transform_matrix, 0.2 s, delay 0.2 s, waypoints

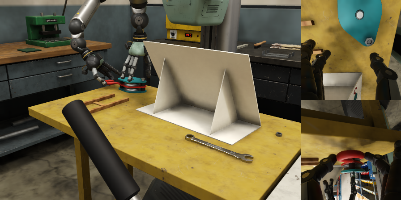R 402 -187 893, -44 52 -73, -76 -64 1, 52, tips 0 -37 145, 23 87 141, 0 33 146, -23 89 140. L 315 -9 956, 0 0 -100, -98 -20 0, 82, tips 0 50 152, 23 -75 147, 0 -50 153, -23 -73 149. Base. Camera 864 1139 1263, -44 -84 -32, -89 46 0
right matrix: 0.469 -0.765 -0.442 0.402 -0.563 -0.644 0.518 -0.187 -0.681 0.005 -0.733 0.893; gripper: 0.052; thumb: 0.000 -0.037 0.145; index: 0.023 0.087 0.141; middle: 0.000 0.033 0.146; ring: -0.023 0.089 0.140
left matrix: 0.198 -0.980 0.002 0.315 -0.980 -0.198 0.000 -0.009 0.000 -0.002 -1.000 0.956; gripper: 0.082; thumb: 0.000 0.050 0.152; index: 0.023 -0.075 0.147; middle: 0.000 -0.050 0.153; ring: -0.023 -0.073 0.149
base: 0.000 0.000 0.000

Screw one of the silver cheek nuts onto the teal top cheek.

right matrix: 0.472 -0.767 -0.434 0.402 -0.560 -0.641 0.525 -0.187 -0.681 -0.005 -0.733 0.893; gripper: 0.038; thumb: 0.000 -0.015 0.140; middle: 0.000 0.003 0.137
left matrix: 0.196 -0.981 0.003 0.314 -0.981 -0.196 -0.001 -0.009 0.002 -0.003 -1.000 0.956; gripper: 0.126; thumb: 0.000 0.075 0.145; index: 0.023 -0.074 0.147; middle: 0.000 -0.074 0.146; ring: -0.023 -0.074 0.147
